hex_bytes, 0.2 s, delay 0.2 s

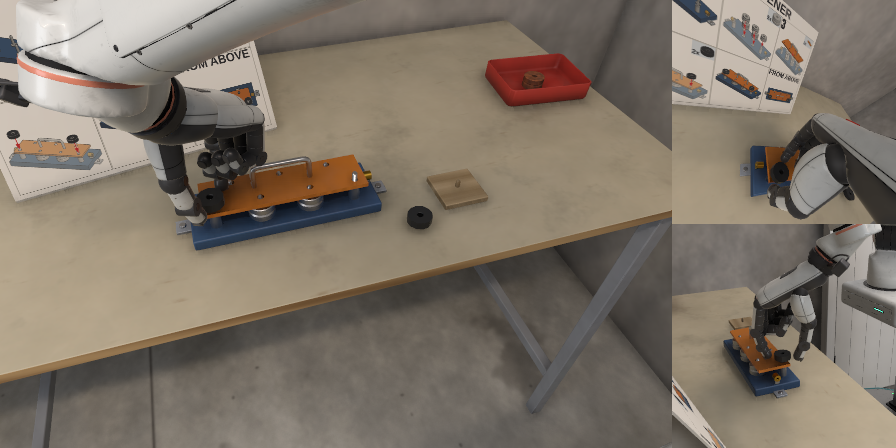R -167 433 473, 0 100 -1, 28 1 96, 26, tips 21 34 176, 21 100 178, 9 62 105, -14 57 94, -30 55 85. Camera 507, 0 72 70, 100 0 0

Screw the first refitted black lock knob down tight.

8027FE8097FE8015B8CED800800800800800800800800800800800800800800800
